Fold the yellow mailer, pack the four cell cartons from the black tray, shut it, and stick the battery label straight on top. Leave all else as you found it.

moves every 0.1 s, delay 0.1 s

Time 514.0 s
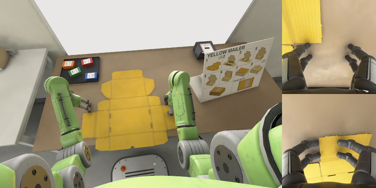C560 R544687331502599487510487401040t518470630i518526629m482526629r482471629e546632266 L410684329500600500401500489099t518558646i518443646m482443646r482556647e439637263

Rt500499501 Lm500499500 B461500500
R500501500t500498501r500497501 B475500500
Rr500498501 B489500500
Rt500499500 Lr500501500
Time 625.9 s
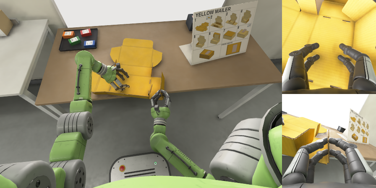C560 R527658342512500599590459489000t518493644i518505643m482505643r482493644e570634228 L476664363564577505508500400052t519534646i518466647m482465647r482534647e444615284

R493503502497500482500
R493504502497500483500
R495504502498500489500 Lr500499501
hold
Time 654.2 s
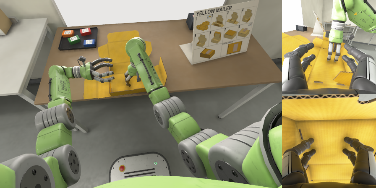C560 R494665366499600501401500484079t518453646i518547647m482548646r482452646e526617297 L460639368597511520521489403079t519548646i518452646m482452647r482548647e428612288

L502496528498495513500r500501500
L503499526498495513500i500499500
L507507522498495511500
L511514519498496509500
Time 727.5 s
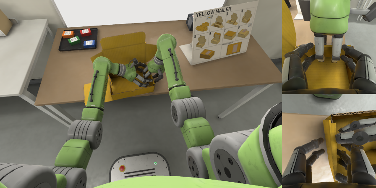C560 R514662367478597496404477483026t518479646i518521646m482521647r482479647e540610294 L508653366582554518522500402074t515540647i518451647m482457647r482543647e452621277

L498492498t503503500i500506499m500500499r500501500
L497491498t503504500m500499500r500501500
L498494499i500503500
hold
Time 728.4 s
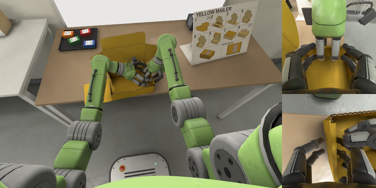C560 R514662367478597496404477483028t518478646i518522646m482522647r482478647e540610293 L503648364582554520520506402067t519541647i518458647m482458647r482542647e449620274

R503466500t500497500i500503500m500503500r500497500 L464486487512505502500t500497500i500503500m500503500r500497500
R504459501t500494500i500507500m500506500r500494500 L461489485513506502500t500498500i500503500m500503500r500497500
R503461502499501500500t500497500i500503500m500503500r500497500 L457493484515507502500t500499501i500499501m500499501r500502501
R499475501496507500500t500495500i500506500m500506500r500494500 L456495484515507502500t500496500i500506500m500507500r500494500
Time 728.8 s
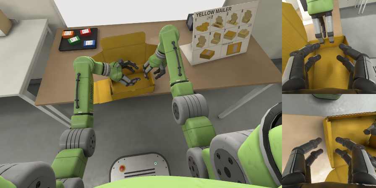C560 R515650367478597496404477483037t518473646i518526647m482526647r482474647e540604295 L490643360582553524514521403050t519534646i518468646m482468646r482532646e446622269

R496489499494513501500t500498500i500503500m500503500r500497500 L456496483515507503500t500487497i500519495m500519495r500481495
R494496498493516501500t500496500i500504500m500505500r500496500 L456496483516507503500t500497500i500503500m500503500r500497500
R494497497493517501500m500503500 L456496483516507502500t500497501i500502502m500502502r500498502
R493497497492517502500t500496500i500504500m500504500r500496500 L456495484515507502500t500498502i500499503m500498503r500501503
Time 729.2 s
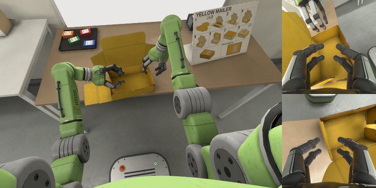C560 R514643367476597493403476500046t518469646i518531647m482531647r482469647e540598297 L471641353582550528504543410028t519525645i518480644m482480644r482520644e442623263

R493496497492517502500 L456496484515507503500i500503501m500503501r500497501
R494496498493517501500t500497500i500503500m500503500r500497500 L461501483515506503500t500495500i500505500m500504500r500496500
R494496497493517501500i500503500m500503500r500497500 L467506482515506502500t500495498i500507498m500507498r500494498
R494495498493517502500t500497500i500503500m500503500r500497500e500496503 L469509482515507502500t500485494i500522491m500522491r500479491
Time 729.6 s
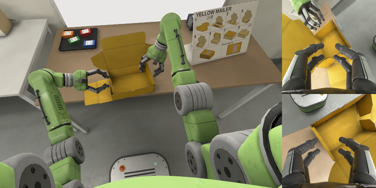C560 R510642366471595489408476530055t518464646i518535647m482535647r482465647e540593298 L452640346583546532494564424025t519521647i518480647m482480647r482520647e437624259

R494497498493517502500i500503500r500497500 L469509482515507502500t500496500i500504500m500504500r500496500
R492502498492517501500m500502500e499502503 L469510483515507503500t500500502i500499502m500499502r500501502
R489505498493516501500t500498500i500502500m500502500r500498500 L470510483515506503500t500502503i500496504m500497504r500504504
R487507497493516501500 L470510483515506502500t500498501r500499502
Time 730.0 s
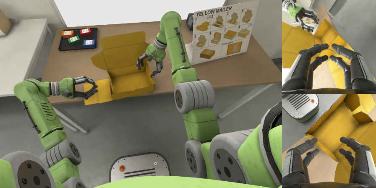C560 R507640366467593486418478552060t518462646i518538647m482538647r482462647e540591299 L440642340585542533486578439010t519515646i518489645m482489645r482512645e434624258

R487507496493516502500r500498500 L469509483515506502500t500496501i500503501m500504501r500497501
R488507496493516502500i500501500m500501500r500499500 L469510483515507503500t500495500i500504500m500505500r500496500
R489507497493516501500t500499500i500502500m500502500r500499500 L471512483515507503500t500495500i500505500m500505500r500495500
R489507497493516501500r500499500e498513499 L476522483514506503500t500494500i500505500m500505500r500495500e486492502
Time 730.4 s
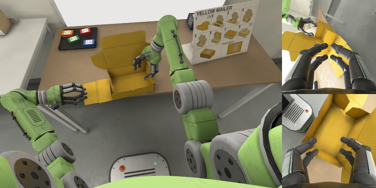C560 R502643365462591485433484572062t518461646i518539646m482539647r482461647e539592298 L427646333586537534479589459005t519512647i518490647m482491647r482510647e428624257

R489507497493516502500t500498500r500498500 L481533483514506502500t500495500i500504500r500495500e486493502
R488508497494517502500 L484538484514506502500t500494497i500508496m500509496r500491496e485496504
R488509497494516501500i500501500m500501500 L486537487513505503500t500484491i500524487m500525486r500476487e484500505
R487514496495513501500r500499500 L492534493508503503500t500474483i500537473m500538472r500462473
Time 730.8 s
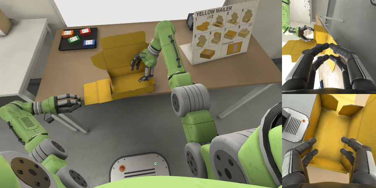C560 R496646364457589486452491588065t518459646i518540646m482540647r482459647e538596297 L418659326589531534474595481000t519506647i518494647m482494647r482507647e422622258

R487519496496509501500t500499500i500502500m500502500r500499500 L499531500t500469478i500543465m500544463r500456464
R488522497497508501500 L502529504t500469478
R488523497497507501500t500498500i500502500m500502500r500498500 L502526506m500543464
R488523496497507501500 L501516504
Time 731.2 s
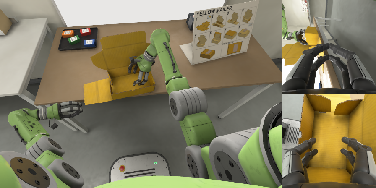C560 R490655363453588487468497595068t518458646i518542646m482542647r482459647e537600296 L416674326589530533472595489000t519505645i518496646m482496646r482505646e417626262

R488521495497507501500
R493513496499505501500 L501499499
hold
hold
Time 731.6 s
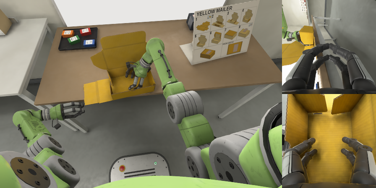C560 R486662362452587488476500597070t518457646i518543646m482543647r482457647e536603294 L416677327589531534471595488000t519505645i518496646m482496646r482505646e417627262

R501499500500500500500
hold
hold
hold
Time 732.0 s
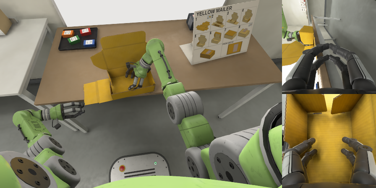C560 R486662362452587488476500597070t518457646i518543646m482543647r482457647e536603295 L416677327589531534471595488000t519505645i518496646m482496646r482505646e417627262

hold
R501499498
R501497497 L502499499
R501497497
hold
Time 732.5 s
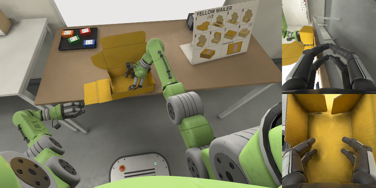C560 R486662361452587488476500597070t518457646i518543646m482543647r482457647e536603294 L416677327589531534471595488000t519505645i518496646m482496646r482505646e417627262

hold
R501499499
hold
R501501499 L506501501
R500504499 L516504503500498500500
R500506499 L519505503
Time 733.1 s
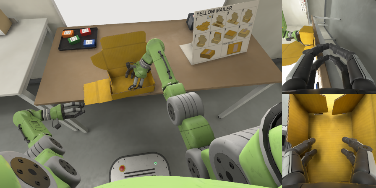C560 R486662361452587488476500597070t518457646i518543646m482543647r482457647e536603294 L417677327589531534471595488000t519505645i518496646m482496646r482505646e418627262

R500507498
R500509498 L508503501501499500500
R500512497 L516507503500498500500
R500513497 L518502503500498500500
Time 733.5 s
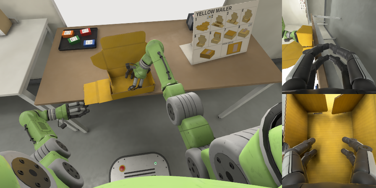C560 R485663362451587488476500597070t518457646i518543646m482542646r482456646e536604295 L422679328588531536471595488000t519505645i518496646m482496646r482505646e422630261

R500513497 L511488502
Rr500502502 L505477501
Rm500502501 L503474501
Rr500503502 L504475502
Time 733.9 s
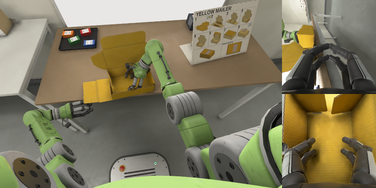C560 R485663362452587488476500597070t518457646i518543646m482542646r482455645e535604296 L427676330587531537471595487000t519505645i518496646m482496646r482505646e427631258

L504477503500502499500
Rm500503501 L505478504
Rr500504502 L504478505500503500500
Rm500503502 L504480507500503500500t500472482i500539470m500540469r500460469
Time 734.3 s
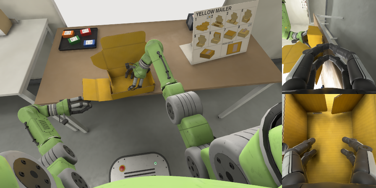C560 R485663362452587488476500597070t518457646i518543646m482542646r482455646e535604296 L429666330588531536472595487000t519505645i518496646m482496646r482505646e429629257

Rm500504502 L504482510500503499500t500484491i500524485m500525484r500475484
Rr500504502 L504485511500504499500t500501499i500502498m500502497r500498497
Rr500504502 L504485511500504500500t500506501i500493501m500493500r500506500
Rr500505502 L507484515500504500500t500506501i500493501m500491501r500506501
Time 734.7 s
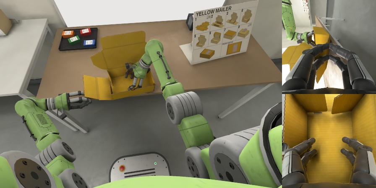C560 R485663362452587488476500597070t518457646i518543646m482542647r482456646e535604296 L431658334590531532471595489000t519506646i518495646m482495646r482506646e428626260

L511482520500504500500t500510501i500487501m500487501r500510501
Rm500505501r500505502 L515483523500504500500t500505501i500491501m500494501r500506501
R500514497 L518485523500503500500t500508500i500486501m500492500r500509500
Rr500505502 L521488522500502500500t500503500i500491501m500497500r500504500
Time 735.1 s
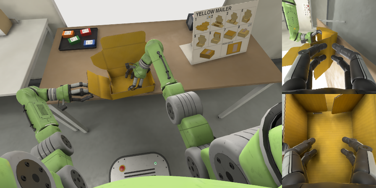C560 R485663362452587488476500597070t518457646i518543646m482542647r482456647e535604296 L436650342592531526471595491015t519516647i518485646m482484647r482515647e426622267

L523492521500502500500t500508500i500487500m500492500r500508500
L525496519t500503500i500492500m500497500r500504500
Rm500506501 L527499515t500508500i500488500m500492500r500508500
L524501509499500503500t500504500i500493500m500496500r500504500
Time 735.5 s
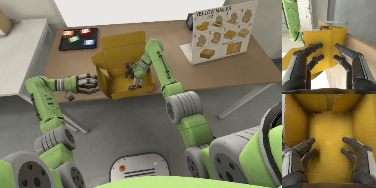C560 R485663362452587488476500597070t518457646i518543646m482542647r482456647e535604296 L444647350592531523470595492031t519522647i518475646m482478647r482522647e428622271

Rr500506501 L519500505498500508500t500508500i500489500m500492500r500508500
L515499504498500511500t500511500i500485499m500488500r500512500
Rm500507500 L514501504497500513500t500515500i500479499m500484500r500516500
L511501504497500510500t500514500i500478498m500480500r500515500
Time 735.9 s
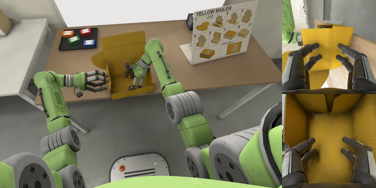C560 R485663362452587488476500597070t518457646i518543646m482542647r482456647e535604296 L452647352589540522461592490052t519532647i518464646m482471647r482531647e432623270

Rr500506501 Li500494501m500481500
Li500503501m500484499
Rr500506502 L501502501500500501500i500507501m500490499
hold
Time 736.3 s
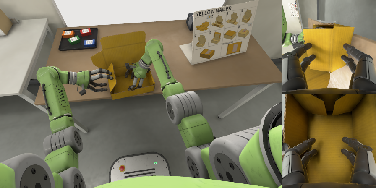C560 R485663362452587488476500597070t518457646i518543646m482543646r482457646e535604296 L455648353585548521454588488079t519545647i518450646m482450646r482545647e434622270

Rm500507501 Li500504501m500502501
Li500505501m500506501
L502502501499500503500m500506501
L505502501498500507500i500504500m500505500
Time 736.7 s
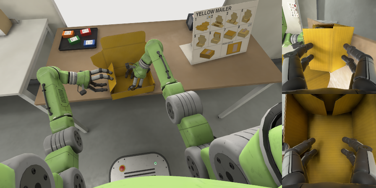C560 R485663362452587488476500597070t518457646i518543646m482543646r482457647e535604296 L455648353585548521453588488079t519545647i518451647m482449646r482545647e434622270

L508503501497500510500t500499500i500504500m500504500r500495500
L509503501497500511500t500488499i500519499m500519499r500481498
L509504502497500513500t500478496i500532495m500532495r500467493
Rr500507501 L509506503496500516500t500466491i500547485m500547486r500456485
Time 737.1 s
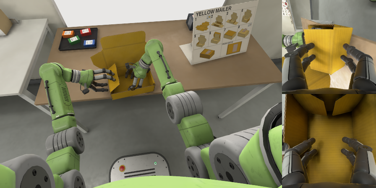C560 R485663362452587488476500597070t518457646i518543646m482543646r482457647e535604296 L457649353578559520443581485070t519542647i518456647m482456646r482539647e437622270

L509507503496500515500t500507501i500492501m500492501r500511502
Rm500507501 L509505503497500512500t500519504i500475505m500475505r500518503
Rm500507501r500506501 L509506503497501511500t500516505i500474507m500474507r500515504
L506506503497501511500t500506501i500482501m500482501r500509501
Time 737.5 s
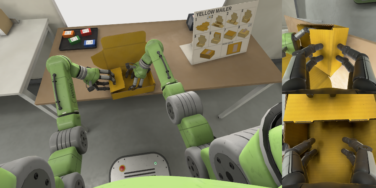C560 R485663362452587488476500597070t518457646i518543646m482543647r482457647e535604296 L460652354563576516427565480058t519538647i518464647m482463647r482537647e441621272

L503506502497500511500t500498500i500492500m500493500r500499500
L502506501497500511500t500496499i500500499m500500499r500494499
L502505501497500511500t500493498i500512499m500511499r500490498
L502505502497500512500i500514499m500512499
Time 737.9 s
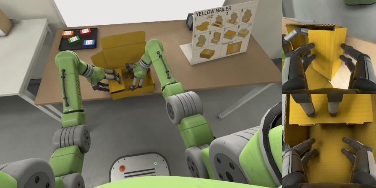C560 R485663362452587488476500597070t518457646i518543646m482543647r482457647e535604296 L461654354552584513418554479067t519538647i518454647m482454647r482538647e442620273

L502505501497500510500t500495499i500513499m500512499r500493499
Li500511499m500510499
Li500509499m500508499
L499502501
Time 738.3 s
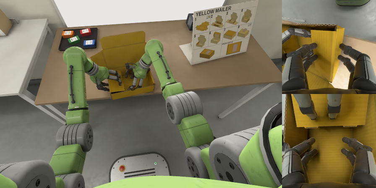C560 R485663362452587488476500597070t518457646i518543646m482543647r482457647e535604296 L461655354541591510412542477056t519534646i518461646m482461646r482534646e445619274

Lm500506500
hold
hold
Rr500505501 L500506501498500507500i500507500
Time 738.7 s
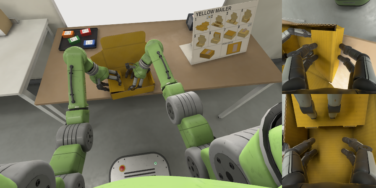C560 R485663362452587488476500597070t518457646i518543646m482543647r482457647e535604296 L461655354541591510412542477056t519533646i518462646m482461646r482533646e445619275

L501509501496500514500
L500510501495500517500
L500510501496500516500t500495500i500510499m500509499r500493499
L498507500497500514500t500494500i500508499m500508499r500493499
